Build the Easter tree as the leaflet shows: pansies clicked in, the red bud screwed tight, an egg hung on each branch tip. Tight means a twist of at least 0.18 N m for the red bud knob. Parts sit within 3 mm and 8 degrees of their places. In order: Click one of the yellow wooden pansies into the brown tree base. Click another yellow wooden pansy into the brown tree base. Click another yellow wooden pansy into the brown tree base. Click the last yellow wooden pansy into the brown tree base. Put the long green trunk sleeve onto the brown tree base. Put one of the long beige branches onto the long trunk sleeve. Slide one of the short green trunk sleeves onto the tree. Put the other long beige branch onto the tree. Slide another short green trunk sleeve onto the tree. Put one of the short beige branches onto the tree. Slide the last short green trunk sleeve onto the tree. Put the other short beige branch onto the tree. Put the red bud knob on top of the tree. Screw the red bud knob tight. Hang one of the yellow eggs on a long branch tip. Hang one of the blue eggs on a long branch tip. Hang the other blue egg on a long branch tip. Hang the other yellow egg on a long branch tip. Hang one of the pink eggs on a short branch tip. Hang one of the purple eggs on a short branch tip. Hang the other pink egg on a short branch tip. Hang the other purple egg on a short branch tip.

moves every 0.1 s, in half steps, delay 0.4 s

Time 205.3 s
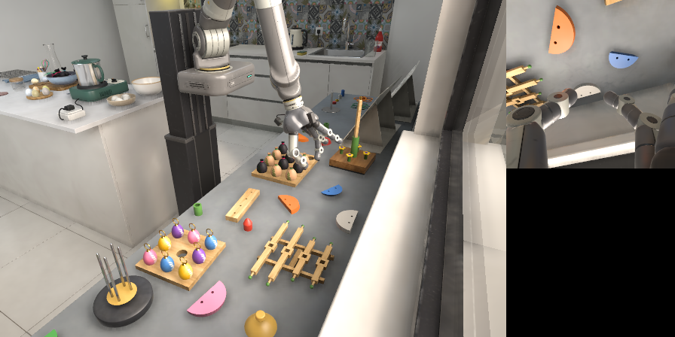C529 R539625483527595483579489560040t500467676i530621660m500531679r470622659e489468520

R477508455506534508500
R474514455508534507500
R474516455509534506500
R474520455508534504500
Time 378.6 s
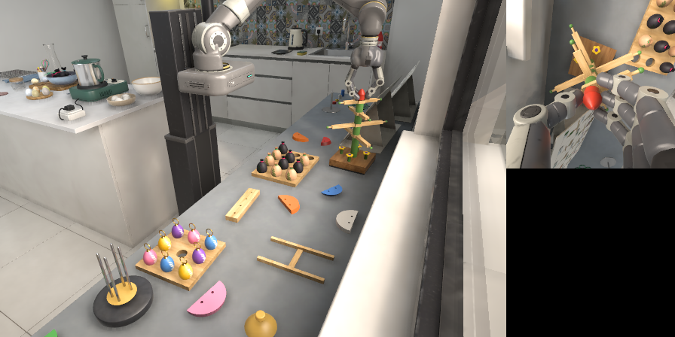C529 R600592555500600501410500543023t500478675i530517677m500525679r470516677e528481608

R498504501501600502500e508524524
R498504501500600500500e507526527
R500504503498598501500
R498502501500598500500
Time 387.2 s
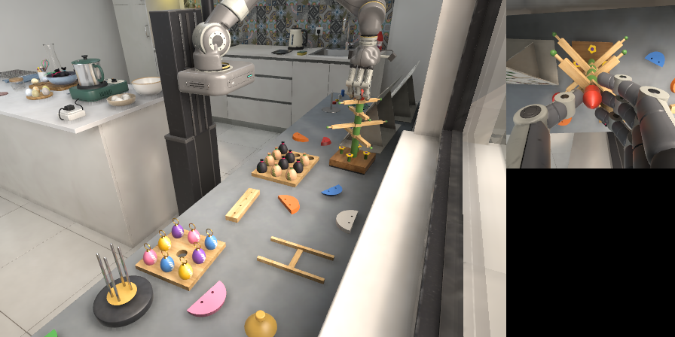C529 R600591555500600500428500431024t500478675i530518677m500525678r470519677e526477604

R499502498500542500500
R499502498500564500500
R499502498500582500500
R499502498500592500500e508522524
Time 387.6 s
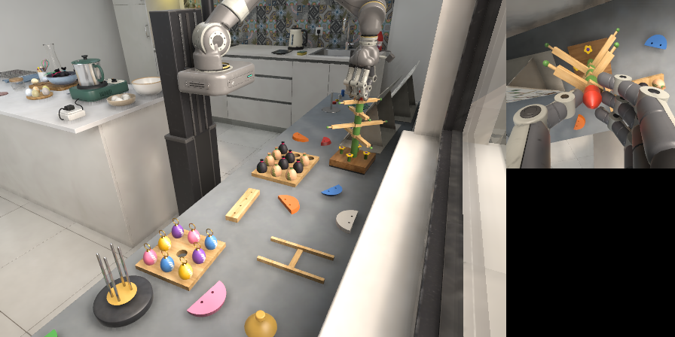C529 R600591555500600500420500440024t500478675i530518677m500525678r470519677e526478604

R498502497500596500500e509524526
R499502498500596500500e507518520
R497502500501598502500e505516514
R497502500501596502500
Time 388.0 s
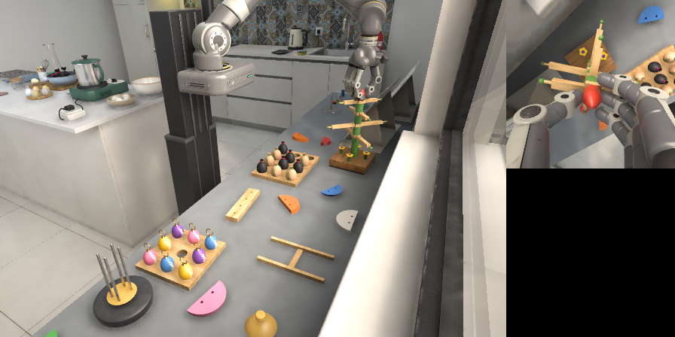C529 R600592555500600500400500494024t500478675i530518677m500525678r470519677e527481608

R497502500500596500500
R497502500500584500500
R497502500500568500500
R498502501500542500500
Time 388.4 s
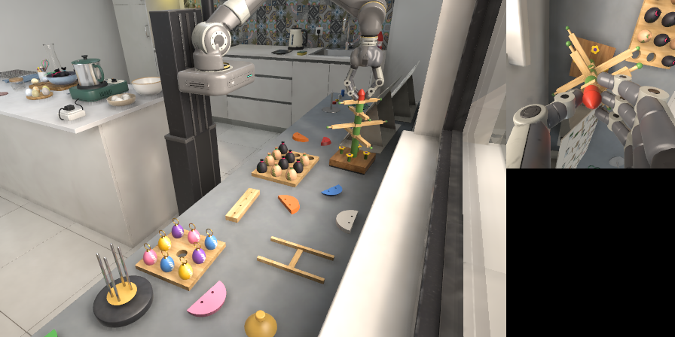C529 R600592555500600500422500563024t500478675i530518677m500524678r470519677e528484611

R498502501500516500500
hold
hold
R498502501501518502500
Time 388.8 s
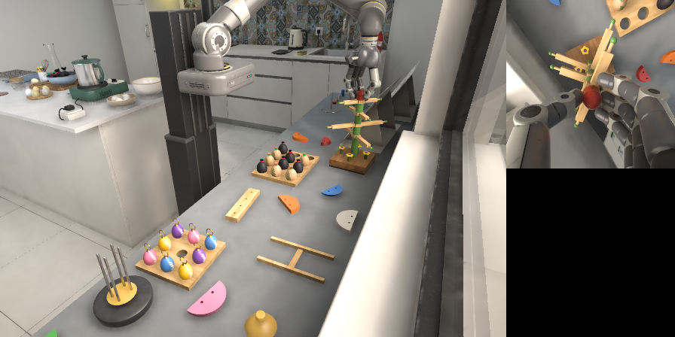C529 R599592554500600500462500592023t500478675i530518677m500524678r470519677e529486613

R498500501501542502500
R498500501500564500500
R497500502500582500500e503516518
R497500502500592500500e505522524
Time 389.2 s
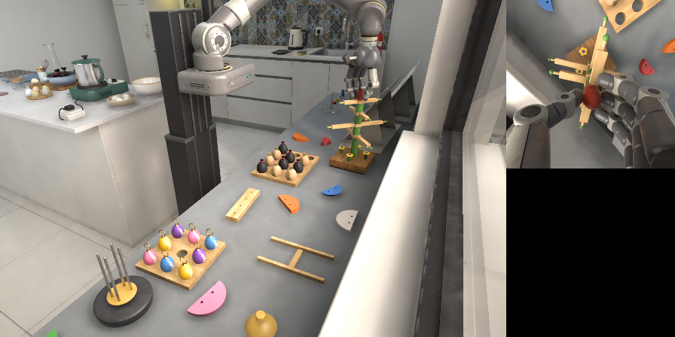C529 R599592554500600500471500596023t500478675i530518677m500524678r470519677e529486613

R497502502500596500500e503518518
R497500502500596500500
R497500502501596502500
R497500502501596502500e505518514
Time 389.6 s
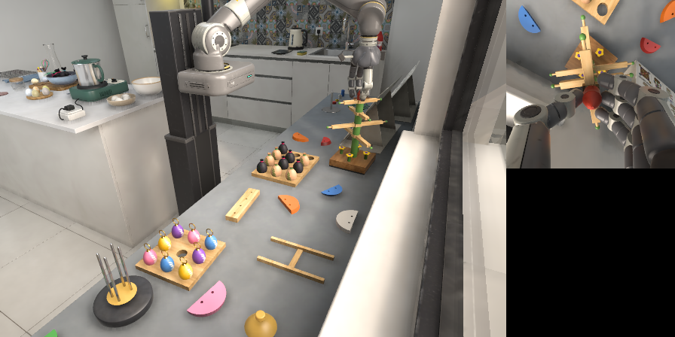C529 R599592554500600500520500598023t500478675i530518677m500524678r470519677e530489617

R498500501500596500500e505520516
R500500503500584500500i500499500m500491498r500499500
R500500503500566500500
R500500503500542500500
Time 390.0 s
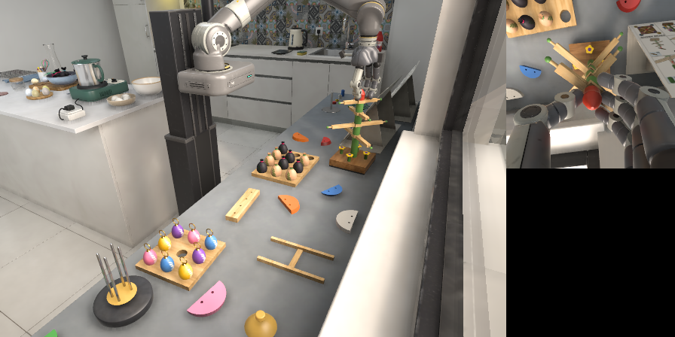C529 R599592555500600501581500559023t500478675i530518677m500525678r470519677e530492619

R500500503500518500500
hold
R500500500
hold
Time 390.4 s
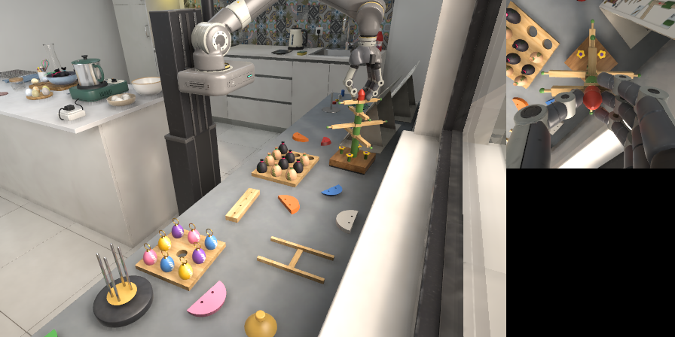C529 R598592555500600500600500505023t500478675i530517677m500525678r470518677e530493621

Rt500503499m500496499
R498500501t500499500m500501500
R498498501500492500500t500498500i500502500m500502500r500502500
R500496500500482500500t500497500i500504500m500503500r500504500
R502496499500462500500t500496500i500505500m500503500r500505500
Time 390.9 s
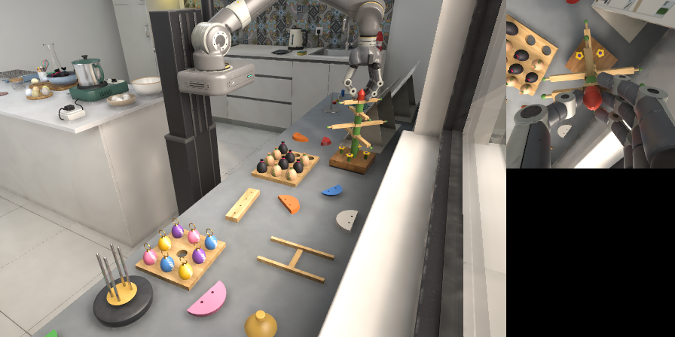C529 R598592555500600500600500501023t500478675i530517677m500525678r470518677e530493620

R500498497500442500500t500491500i500511500m500508499r500510500
R500500497500424500500t500491500i500511501m500505500r500510501e497480482
R502500499500412500500m500502500e493466470
R502498499500406500500e494470475
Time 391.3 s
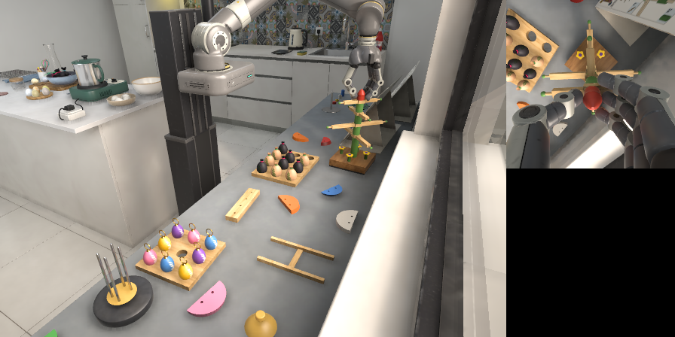C529 R599591555500600500599500517029t500475676i530520677m500528679r470521677e530493620

R500498497500404500500r500502500
R502500499500402500500i500501500
R503500500499402498500r500501500
R500500500499402498500i500501500
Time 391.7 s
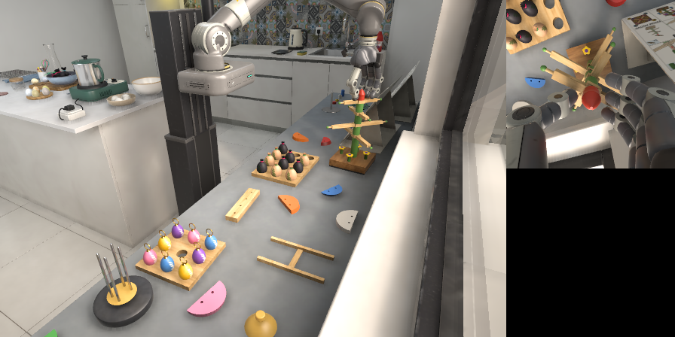C529 R599591555500600501569500573042t500467676i530530678m500532678r470530678e529487615

R500498500500404500500
R500498500500404500500
R502500499500404500500
R501500502500404500500
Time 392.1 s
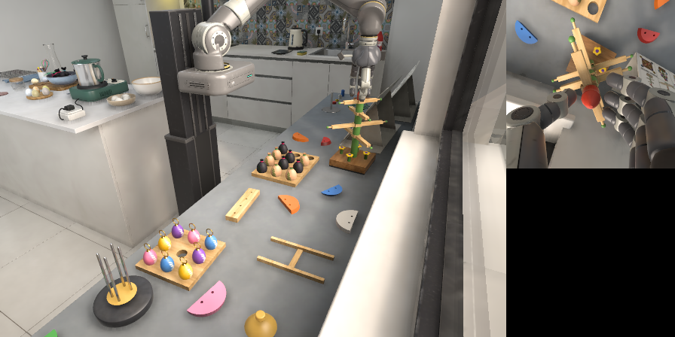C529 R599591555500600500500500600042t500466676i530531678m500532678r470531678e528485613

R501500502499404498500
R500500500500404500500
R500500500500402500500
R500500500502400499500e495488486
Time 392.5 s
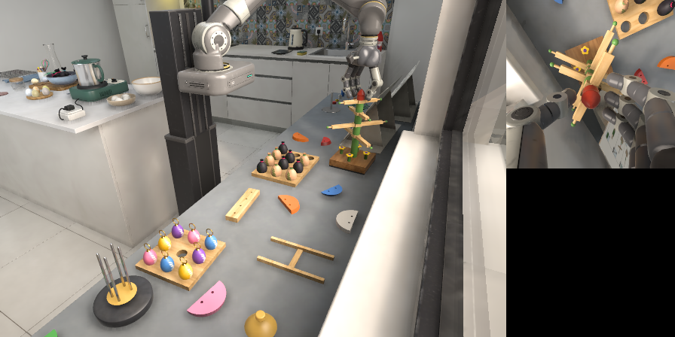C529 R599591555500600500433499574042t500466676i530532678m500532678r470531678e528482609

R498500501502400499500
R498498501500400500500
R498498501500398500500
R498500501500398500500
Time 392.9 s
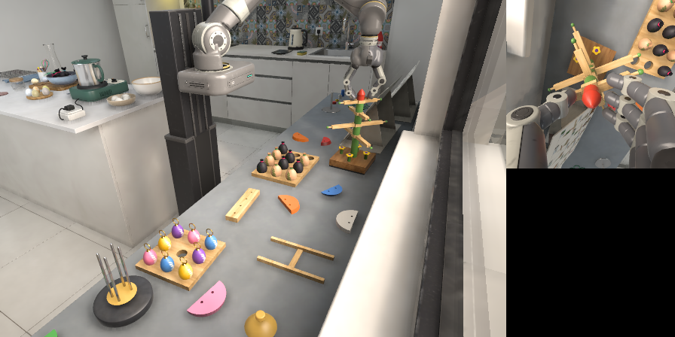C529 R600591555500600500400500507042t500466676i530532678m500532678r470531678e527479606

R500500500500398497500
R498500501502400499500
R498498501500400500500
R497500500500398500500
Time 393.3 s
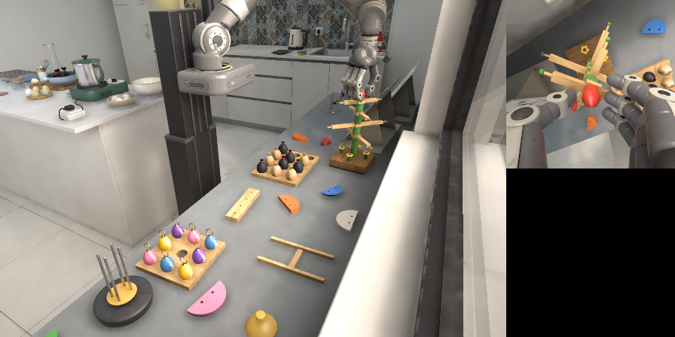C529 R599591555499600500424500435042t500466676i530532678m500532678r470531678e525476601

R497500500500398500500
R499498498500400500500
R499498498500400500500
R499500498502406499500
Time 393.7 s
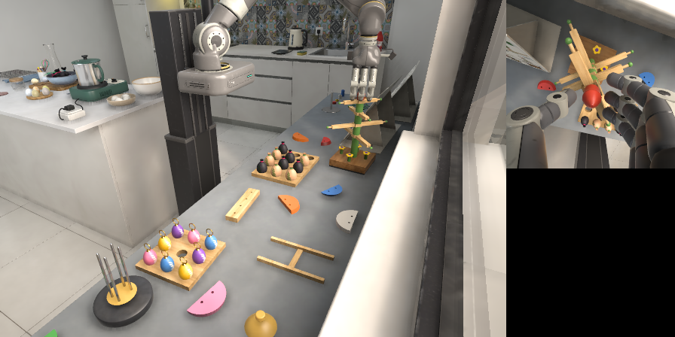C529 R599591556500600500492500400042t500466676i530532678m500532678r470531678e524472596

R497500500502414499500
R499498498500434500500e496496488
R499498498500454500500
R500502500500474500500
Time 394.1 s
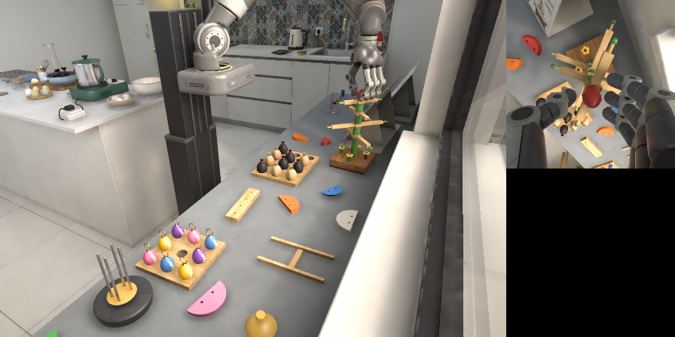C529 R599591556500600500563500422042t500466676i530532678m500532678r470531678e523470590

hold
R500500500
hold
Rt500502500i500498500m500497499r500498500
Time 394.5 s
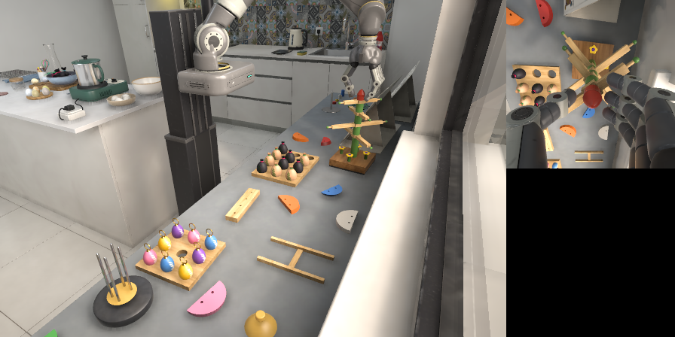C529 R599591555500600500587500452042t500466676i530532678m500532678r470531678e522469587

Rt500510500i500489500m500488499r500490500
Rt500511500i500488500m500488500r500489500
Rt500504500i500498500m500498500r500498500
Rt500500499i500502499m500501499r500502499
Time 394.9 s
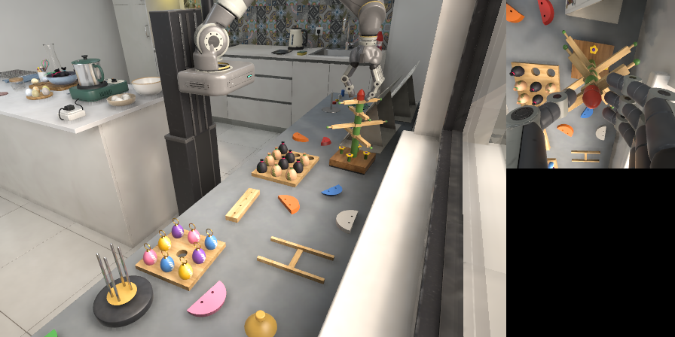C529 R599591555500600500587500451040t500467676i530531678m500530678r470531678e522469587

Rt500502498i500502499m500499498r500502499
Rt500506498i500498499m500497499r500498499
Rt500506498
Rt500506498i500496499m500495499r500496499
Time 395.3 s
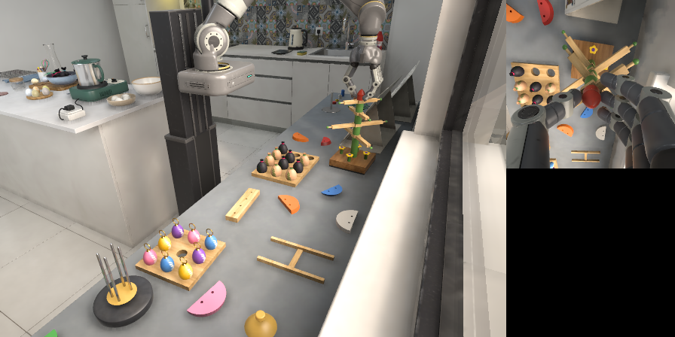C529 R599591555500600500587500451029t500473675i530525678m500526678r470525677e522469587

Rt500505499m500494499
Ri500497500r500497500
Rt500505499
Rm500493498
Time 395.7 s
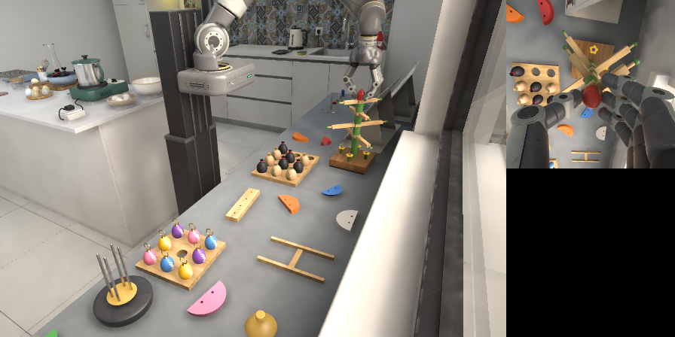C529 R599591555500600500587500451025t500477674i530522677m500526678r470522677e522469587

R502500499500502500500t500506499i500498500r500498500
R500500500500516500500
R500502500500534500500
R500502500500558500500t500507498i500499500m500492499r500499500
R500502500500580500500i500499500r500499500
R500502500500594500500m500491498
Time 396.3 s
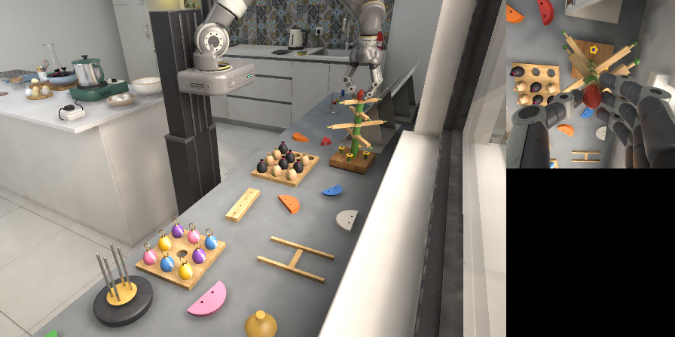C529 R599591555500600500585500447024t500477675i530519677m500525678r470519677e522469588

R500502500500600500500i500499500r500499500
R500502500500598500500i500499500r500499500
R500502500501590502500
R500502497501574502500m500490498
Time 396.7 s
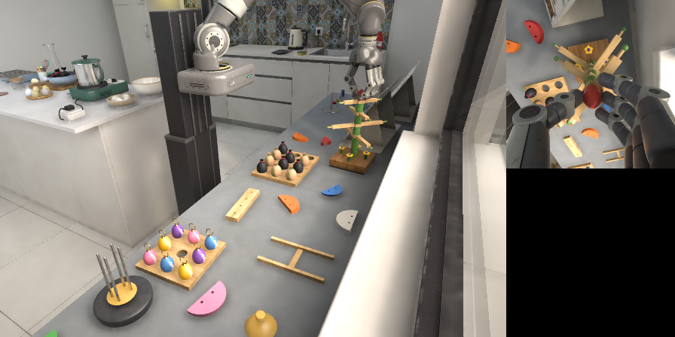C529 R599591556500600500551500414024t500478675i530518677m500525679r470519677e523470592

R500502497498554501500
R499502498498532501500
hold
hold
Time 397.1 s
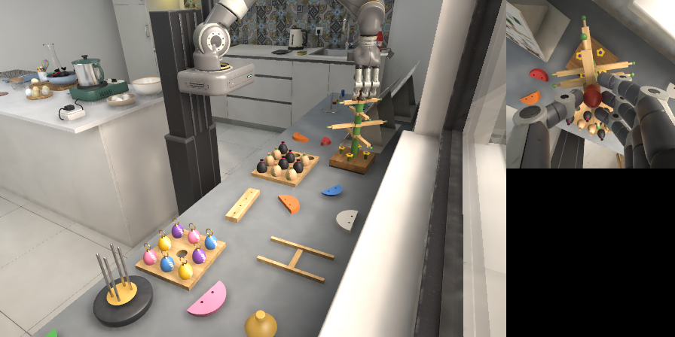C529 R599591556500600501477501403024t500478675i530517677m500525678r470518677e524473596

R499502498500518500500
R500502500500540500500
R499502498500562500500
R499502498500582500500e508516524
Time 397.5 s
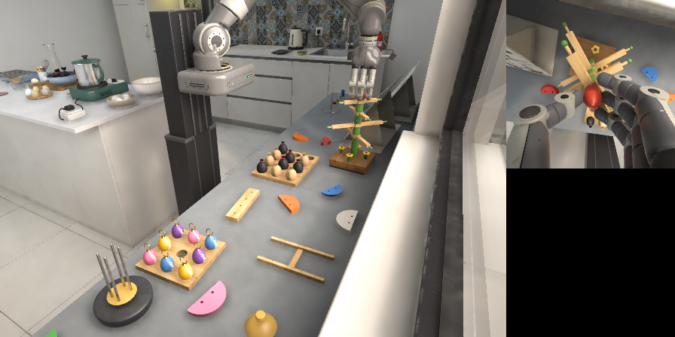C529 R599592556500600500463500407023t500478675i530517677m500525679r470518676e524474598

R499502498500594500500
R500502497500598500500
R499502498500594500500
R499502498500588500500
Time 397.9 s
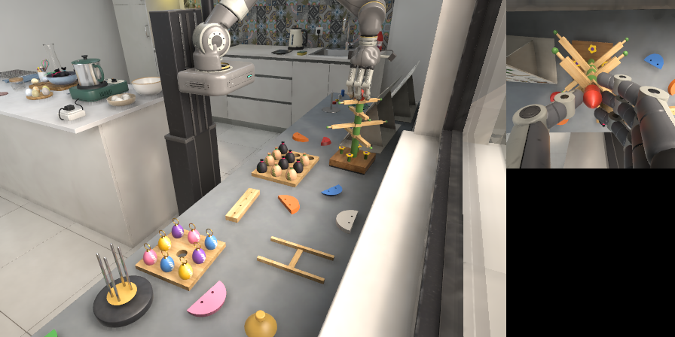C529 R600592556500600500432500427023t500478675i530517677m500524679r470518676e525476601

R499502498501570502500
R497502500501552502500
R498502497500530500500
hold
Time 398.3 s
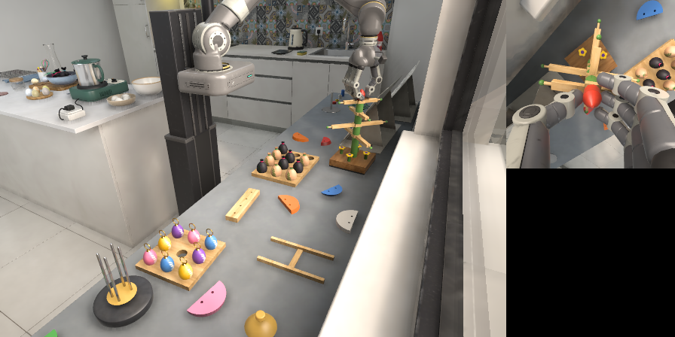C529 R600592555500600500400500498023t500478675i530517677m500524679r470518677e526479606

hold
R498502497500518500500
R498502497500540500500
R498500497500564500500
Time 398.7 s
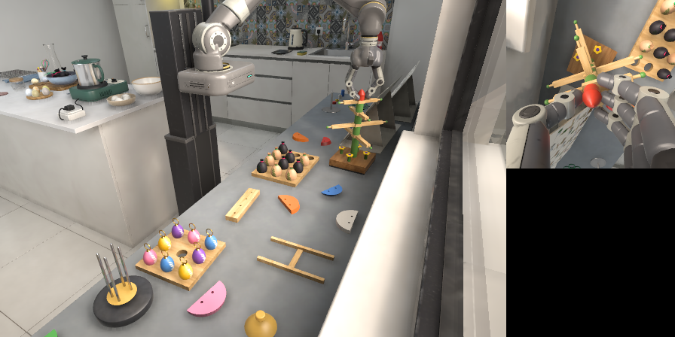C529 R600592555500600501403500524023t500478675i530517677m500524679r470518676e527480607

R498500497500582500500
R497500500500594500500
R497500500501598502500
R497500500501594502500
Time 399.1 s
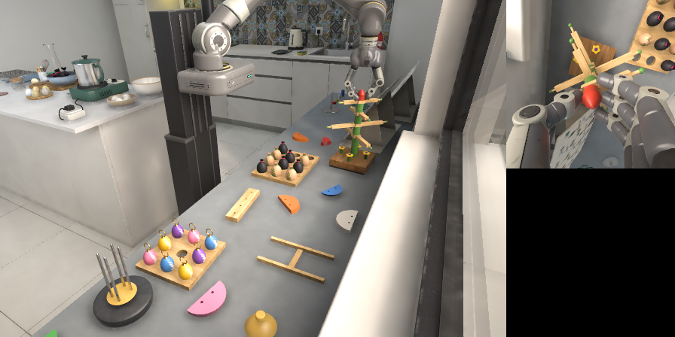C529 R600592555500600501410500543023t500477675i530517677m500524679r470518677e527481608

R497500500498586501500t500508498i500499500m500491497r500499500
R498498501500572500500
R498498501500552500500
R497498500500528500500
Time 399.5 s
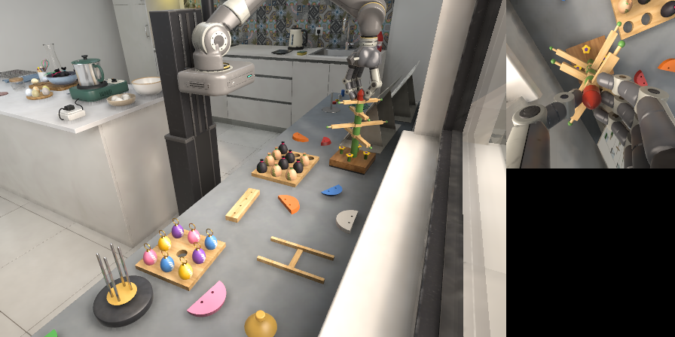C529 R599592555500600501468499595023t500477675i530517677m500524679r470518677e528484611

R497498500500510500500
hold
hold
R500498500500520500500
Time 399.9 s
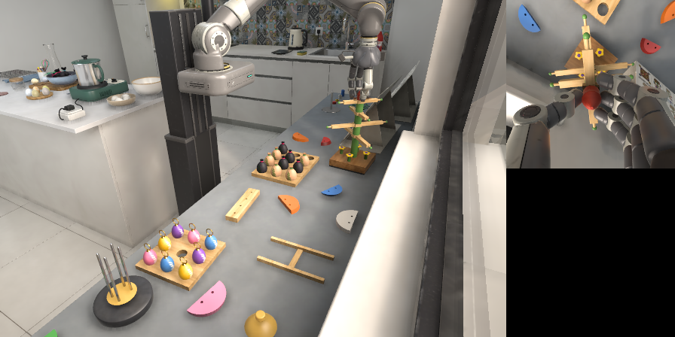C529 R599592555500600500507500600023t500477675i530516677m500524679r470517676e529485613

R500498500500542500500
R498500501500564500500e502512513
R498500501500582500500e504518519
R498500501500592500500e504522522
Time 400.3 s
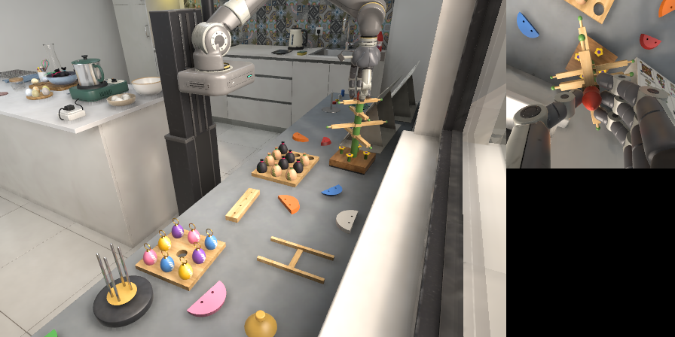C529 R599592555500600500511500599023t500477676i530516677m500524679r470517676e529485613

R498498501500594500500e505524521
R498500501500592500500e503522518
R499500498500588500500t500508497i500499500r500499500e503514510
R499500498501574502500m500492498
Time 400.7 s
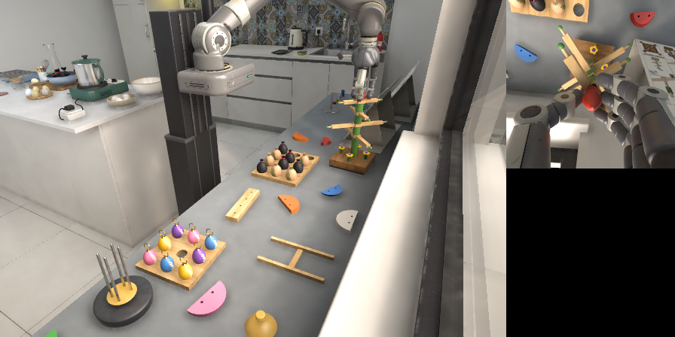C529 R599592555500600500560500580023t500478676i530516677m500524679r470517676e529489616

R499500498500556500500
R499500498498532501500
Rt500507498
Rt500506498
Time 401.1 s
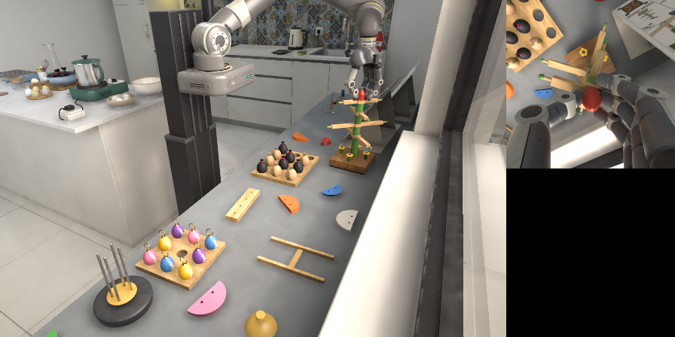C529 R598592556500600500597500524021t500479675i530516677m500523678r470516676e530492619

R499500496500500500500i500501500
Rm500492498r500501500
hold
hold
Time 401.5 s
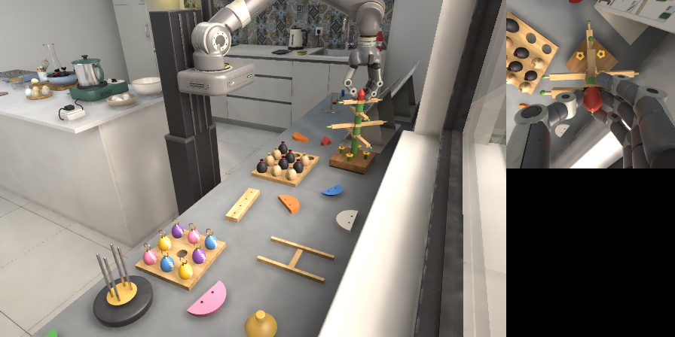C529 R598592556500600500600500505022t500479675i530516677m500524679r470516676e530492620

hold
hold
hold
Ri500499500m500491498r500499500
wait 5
Rt500506498i500501500m500492498r500501500
hold
hold
Rt500505498
Rt500503499m500496499
R500500497t500501500m500499500
R500498497500494500500t500499500i500501500m500502500r500501500
R499498498500482500500t500497500i500503500m500503500r500503500
R499496498500464500500t500496500i500505500m500504500r500505500
R500496497500444500500t500491500i500510501m500507500r500510501
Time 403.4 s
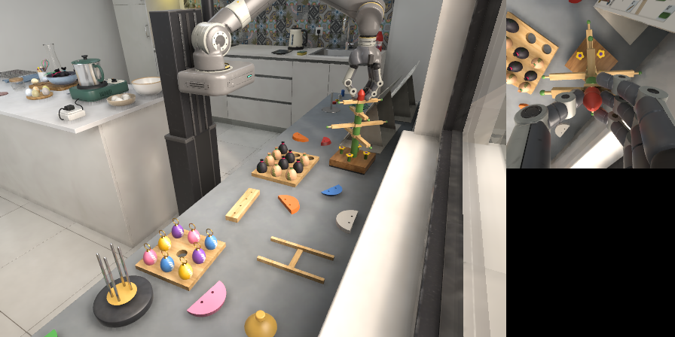C529 R599592556500600500600500505023t500478676i530516677m500524679r470517676e530492620

R502498499500426500500t500490500i500512501m500507499r500511501
R502500499500412500500t500492500m500503499r500509501e498484487
R500500497500406500500i500506501r500506501
R500500500500402500500
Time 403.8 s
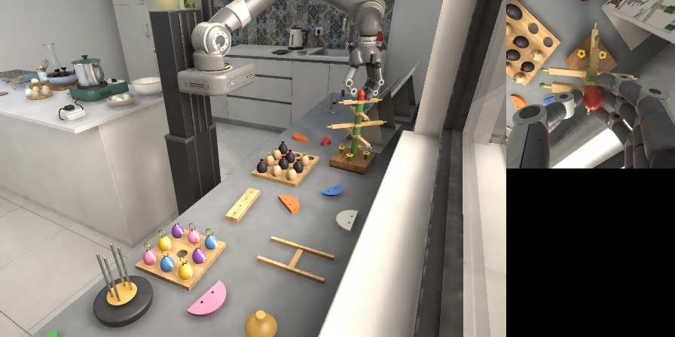C529 R598591555500600500595500531031t500474676i530521677m500529679r470521677e530491619

R500500500500402500500
R503500500500404500500i500501500r500501500
R502498499500404500500
R502498499500402500500
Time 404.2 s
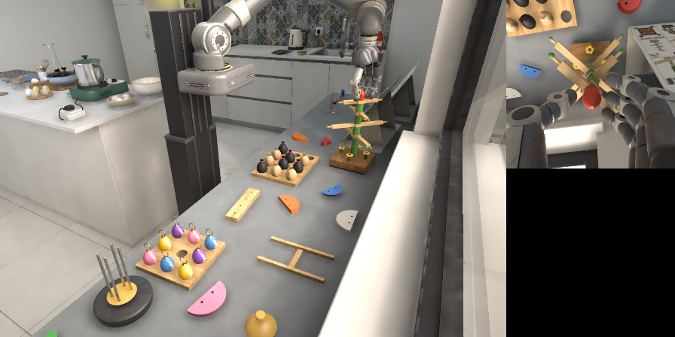C529 R599591555500600500552500585042t500467676i530530678m500532678r470530678e529488616

R501500502499404498500
R501500502499404498500
R501500502500402500500e498492491
R502498499500402500500e499492488
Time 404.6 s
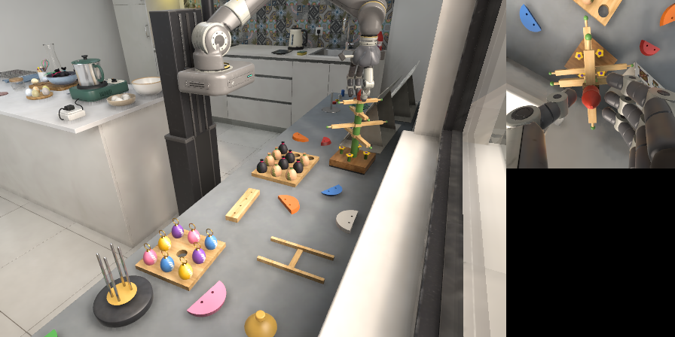C529 R599591555500600500480499598042t500466676i530531678m500532678r470531678e529485613

R500500500502404499500e496488488
R498500501502404499500
R500498500500404500500
R500498500500402500500
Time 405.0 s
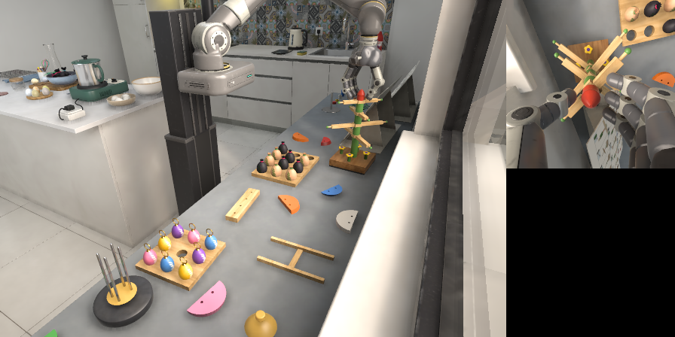C529 R600591555500600500419500558042t500466676i530531678m500532678r470531678e528483611

R500500503500402500500
R498500501499400498500
R498500501502398499500
R498498501502398499500
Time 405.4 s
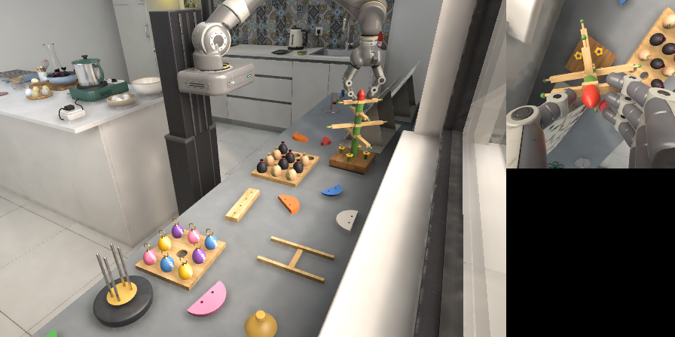C529 R600591555500600501401500488042t500466676i530531678m500532678r470531678e527480607

R499500498500400500500
R497500500499400498500
R498500501500398500500
R497498500500398500500e493488480
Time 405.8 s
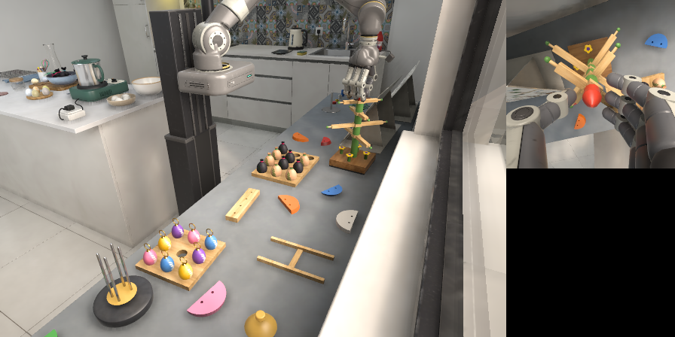C529 R599591556500600501438500422042t500466676i530531678m500532678r470531678e526476603

R498500497500400500500e493490480
R497500500500400500500e495488476
R499500498502404499500e497488475
R499500498502412499500e495486469
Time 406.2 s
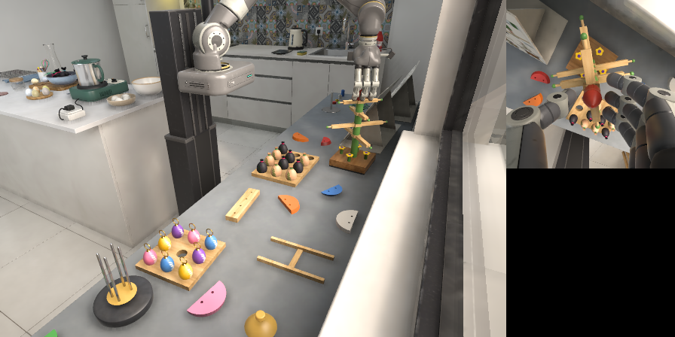C529 R599591555500600500511500401042t500466676i530531678m500532678r470531678e524473598

R500500497500430500500e495488469
R499498498500450500500
R500500500500472500500
R500500500500488500500
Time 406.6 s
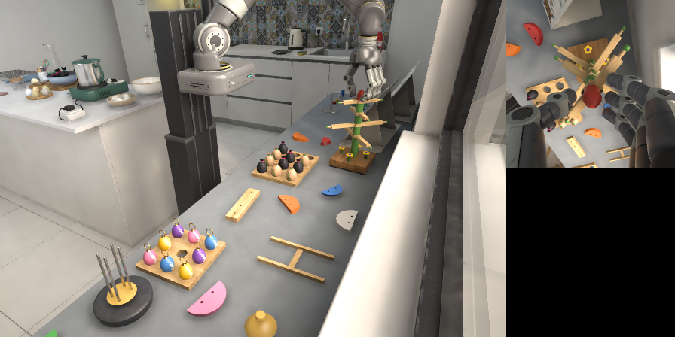C529 R599592555500600500575500433042t500466676i530531678m500532678r470531678e523471592

R500500500500498500500
hold
Ri500499500m500499500
Rt500509500i500491500m500490500r500491500
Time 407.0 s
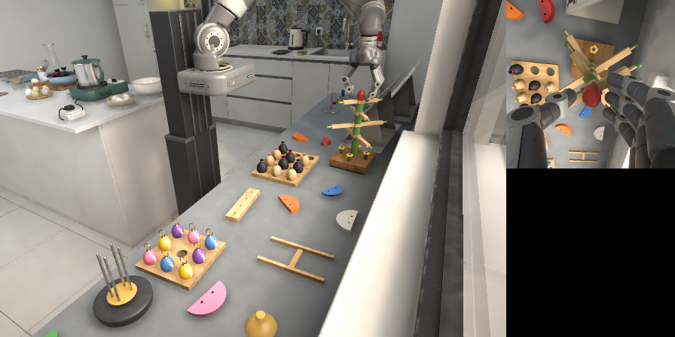C529 R599591555500600500589500455042t500466676i530531678m500532678r470531678e522470589

R501500502t500512500i500488500m500487500r500488500
Rt500512500i500488500m500488500r500488500
Rt500502499i500499499m500498499r500499499
Rt500504498i500500499m500497498r500501499
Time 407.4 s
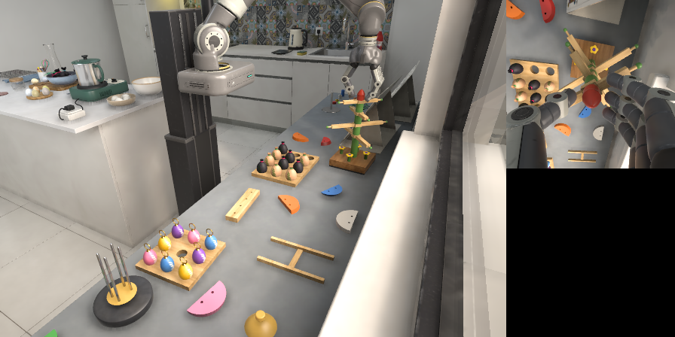C529 R599591555500600500589500454040t500467676i530530678m500530678r470530678e522470589

Rt500509496i500498498m500494497r500499498
Rt500512495i500495498m500492497r500496498
Rr500496499
Rt500512496i500495499m500489497r500495499
